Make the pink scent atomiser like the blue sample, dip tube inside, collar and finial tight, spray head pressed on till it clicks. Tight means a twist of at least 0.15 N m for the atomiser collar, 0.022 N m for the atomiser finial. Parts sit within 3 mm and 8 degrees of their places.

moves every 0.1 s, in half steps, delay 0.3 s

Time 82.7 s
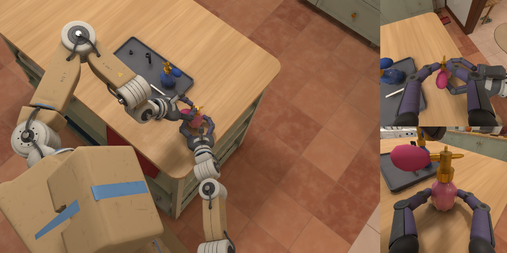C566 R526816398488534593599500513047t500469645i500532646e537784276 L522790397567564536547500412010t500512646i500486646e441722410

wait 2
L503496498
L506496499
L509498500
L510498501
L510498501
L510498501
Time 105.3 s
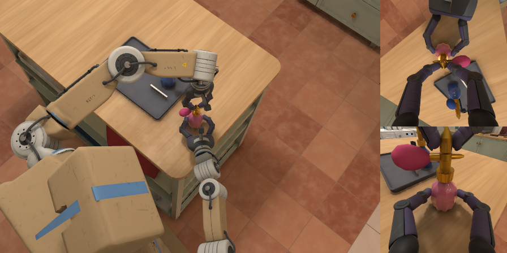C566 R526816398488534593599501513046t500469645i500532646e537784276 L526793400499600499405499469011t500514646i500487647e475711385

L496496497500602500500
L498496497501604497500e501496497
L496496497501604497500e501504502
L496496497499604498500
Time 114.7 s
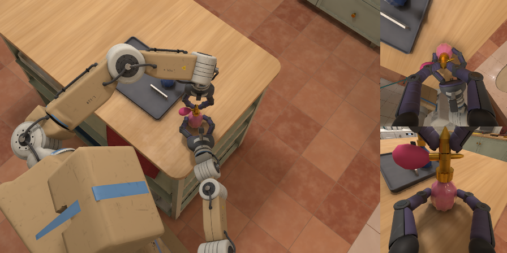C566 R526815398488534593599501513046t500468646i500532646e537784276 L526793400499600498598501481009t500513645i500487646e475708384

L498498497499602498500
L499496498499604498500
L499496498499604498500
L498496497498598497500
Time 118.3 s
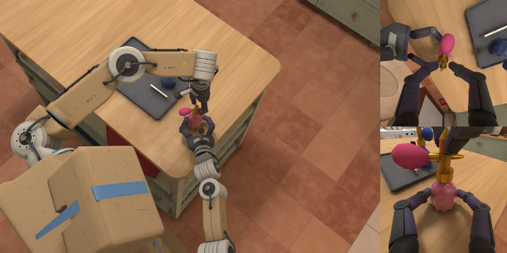C566 R526815398488534593599501513046t500468646i500532646e537784276 L526793400499600497452502588019t500518646i500482646e475711385

L498496497502396503500e506502494
L498498497502396503500e504502495
L498498497501402502500
L498498497500438500500
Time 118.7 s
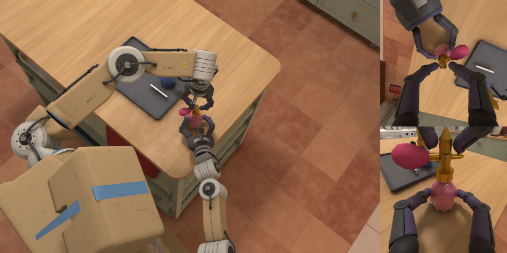C566 R526815398488534593599501513046t500468646i500532646e537784276 L526793400499600497402500518019t500518646i500482646e475711386

L496498497500478500500
hold
hold
hold
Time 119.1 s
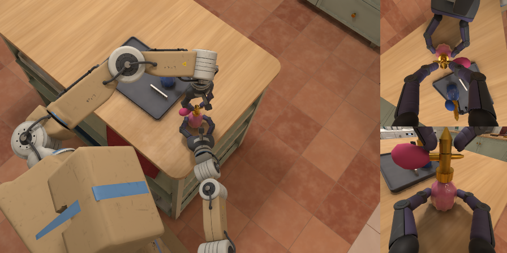C566 R526815398488534593599501513046t500468646i500532646e537784276 L526793400500600498407499464019t500518646i500482646e475712386

hold
hold
hold
L496498497500502500500t500495500i500504500
L496498497500504500500
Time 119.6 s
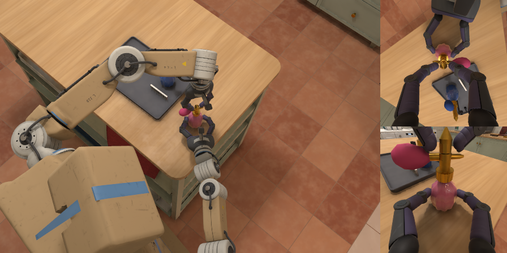C566 R526815398488534593599501513046t500468646i500532646e537784276 L526793400500600498407499463019t500518646i500482646e475712386

L496498497500506500500t500495500i500504500
L498496497500510500500t500500501i500504500e503494494
L497496495502516499500t500499500i500501500
L497498495502528499500t500491496i500512495
L498498497499558498500t500483492i500522489
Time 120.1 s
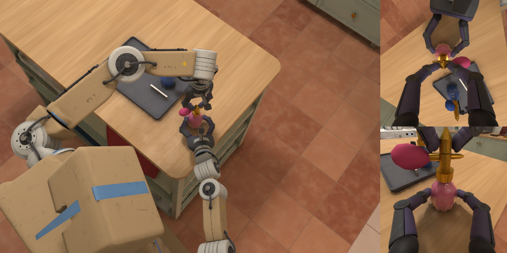C566 R526815398488534593599501513046t500468646i500532646e537784276 L526793400499600497406499465012t500514646i500485646e475712386

L498496497499586498500t500482491i500526487
L496496497501598497500t500481491i500527486
L496496497501602497500t500481490i500529484
L498496497501602497500e502504499
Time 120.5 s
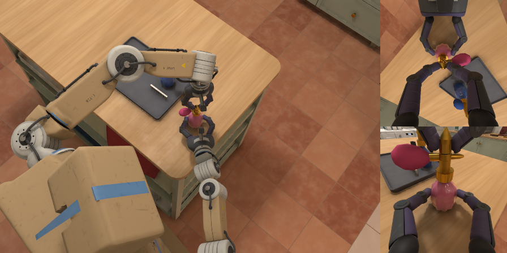C566 R526815398488534593599501513046t500468646i500532646e537784276 L526793400500600498402499483010t500513646i500487646e474709386

L498496497501602497500
L498496497499600498500e503506498
L498496497499600498500e505508497
L498496497499600498500
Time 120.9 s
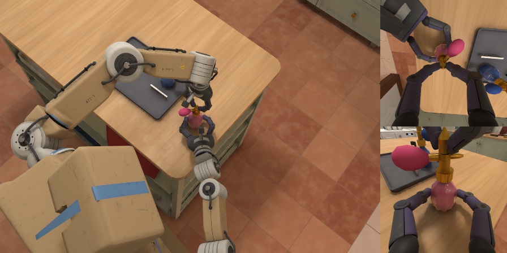C566 R526815398488534593599501513046t500468646i500532646e537784276 L526793400500600498421501561008t500511645i500487646e474707385

L496496497501602497500e504500495
L496496497500600496500e503508501
L496496497501600497500
L498496497501600497500e505506497
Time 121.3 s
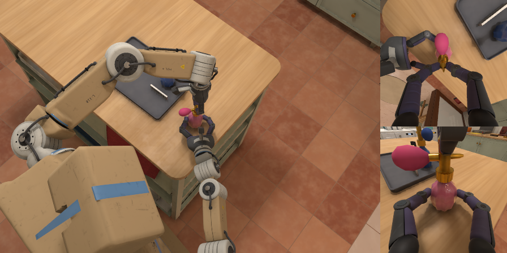C566 R526815398488534593599501513046t500468646i500531646e537784276 L526793400500600497485502599008t500511645i500487646e474707385

Rt500517496i500476494 L498496497499602498500
L496496497499602498500e505508497
L496496497501600497500
L496496497501602497500e505506497
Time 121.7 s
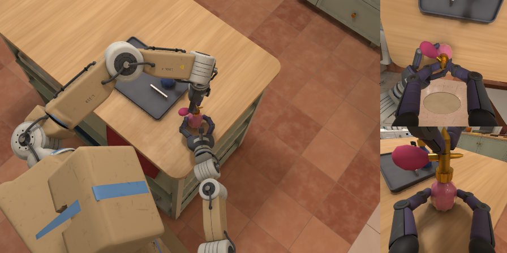C566 R526815398488534593599500513046t500468646i500531646e537784276 L526793400500600498557502582008t500511645i500487646e474707385

L496496497501602497500
L496498497499602498500e505508497
L496498497499600498500
L498498497501602497500e507508496
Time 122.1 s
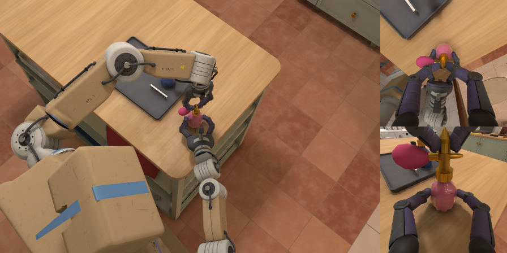C566 R526815398488534593599500513046t500468646i500531646e537784276 L526793400500600497595501530008t500511645i500487646e474707385

L496498497501602497500
L496498497501602497500e506502494
L496498497501600497500
L496498497499578498500
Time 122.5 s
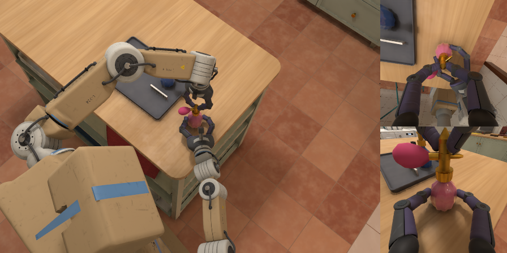C566 R526815398488534593599500513046t500468646i500531646e537784276 L526793400500600497585499447008t500511645i500487646e474707385

L497496499499560498500
L499498498499550498500
L498498497500546500500t500484493i500527486
L496496497502544499500t500486493i500525487
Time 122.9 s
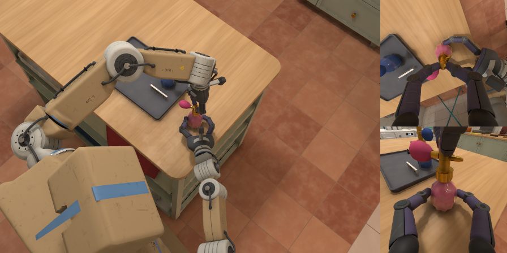C566 R526815398488534593599501513046t500468646i500531646e537784276 L526793400499600497532498405008t500511645i500487646e474706384

L497496499501542497500t500492497i500516493
L499498498499526498500t500493497i500513494
L498498497500510500500
hold
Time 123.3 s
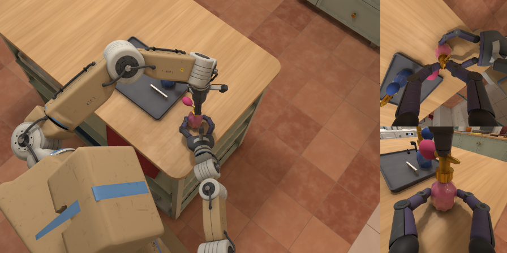C566 R526815398488534593599501513046t500468646i500531646e537784276 L526793400499600498496498400008t500512645i500487646e474704383

hold
hold
hold
hold
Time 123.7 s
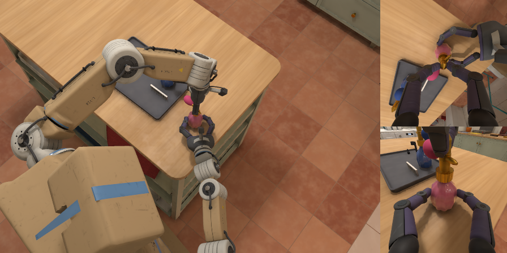C566 R526815398488534593599501513046t500468646i500531646e537784276 L526794400499600497484497401009t500513646i500487646e474703383

Rt500509498i500488497 Lt500496499i500507498
R501498497499500503500t500501500i500499500 L497492499500502500500t500501500i500501500
Rt500498500i500502500 L497474499500500500500t500502500i500498500
R500496496t500496500i500504500 L496450497501496497500t500504500i500496500
R500490488t500490500i500510500 L491428492504490491500t500510500i500489500
R500484479501500497500t500476499i500522500 L481422487507486484500t500515500i500485500
R499478470t500478499i500522500 L469438481509482479500i500487500e425456538
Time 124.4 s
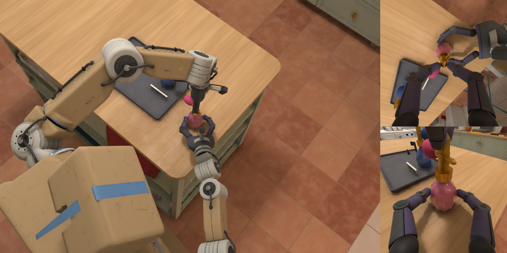C566 R526816398487534593599502513050t500466646i500533646e537784276 L526792400499600497484497401012t500515646i500486646e473702383

R501474465t500486500 L461464476508478477500t500507500
R504472466 L455480473509478474500
R504472466 L450490468509478474500
R504472463i500501500 L446494466509478474500
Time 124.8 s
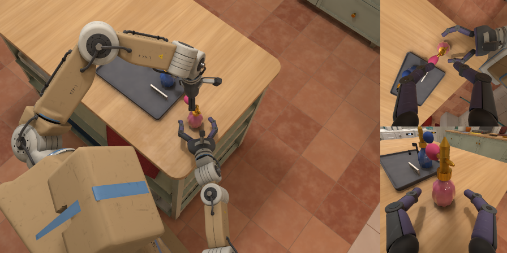C566 R527813393488534593599501513094t500443646i500554647e539786272 L521777397513599504496504400041t500529646i500472646e461691387

R504474463 L446496466508480477500
R504476466 L457498472505486484500
R505476468 L469498478503490489500
R505480472 L484498488
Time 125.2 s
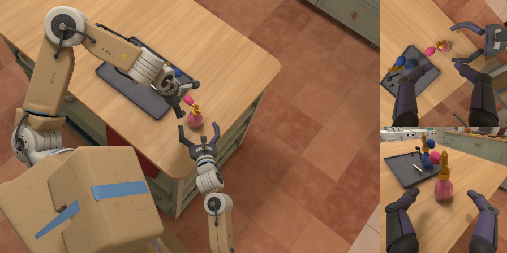C566 R528807386488534593599501512100t500441646i500558646e542789264 L511775392530594514514511402044t500531646i500470646e443688395

R503484480
R500490488 L498498497500500500500
hold
hold
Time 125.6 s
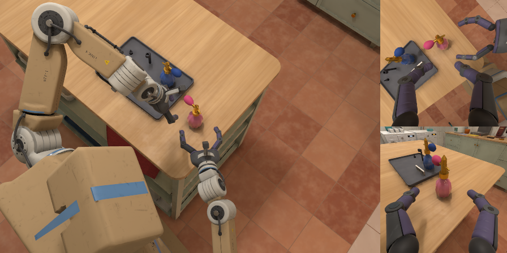C566 R529803380488534593599501513100t500441646i500558646e545790259 L506774389536591518521511403044t500531646i500470646e437687397

L501498497
L501498497
hold
hold
L501498497
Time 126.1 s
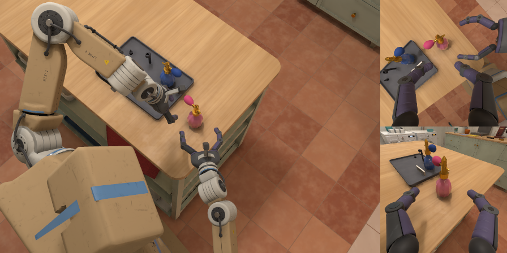C566 R529803379488534593599501513100t500441646i500558646e545790258 L506775389537591518521511403044t500531646i500470646e437687397

hold
hold
hold
hold
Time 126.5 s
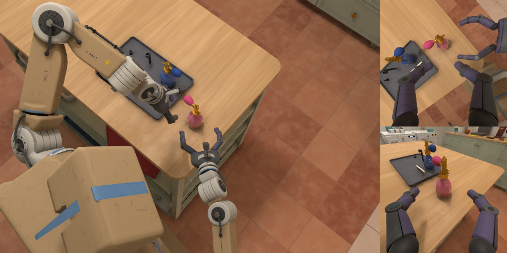C566 R529803379488534593599501513100t500441646i500558646e545790258 L506775389536591518521511403044t500531646i500470646e437687397

hold
hold
hold
hold
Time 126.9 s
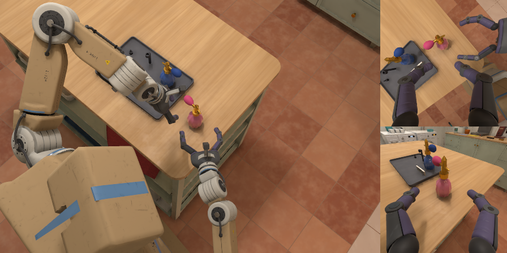C566 R529803379488534593599501513100t500441646i500558646e545790258 L506775389536591518521511403044t500531646i500470646e437687397

done
